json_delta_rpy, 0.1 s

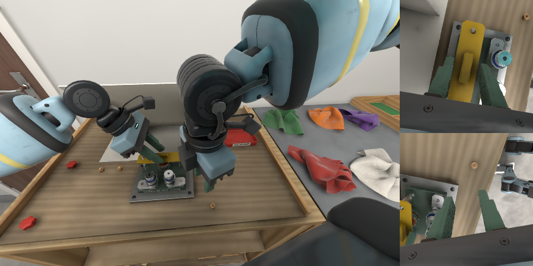R 362 -93 1002, 0 0 -100, -98 -18 0, 34. L 496 -6 971, -12 -48 -87, -97 26 0, 35. Base. Camera 204 -28 1288, 71 -25 -66, -33 -94 0

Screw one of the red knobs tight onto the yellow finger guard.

{"left": {"grip": 0.40}}
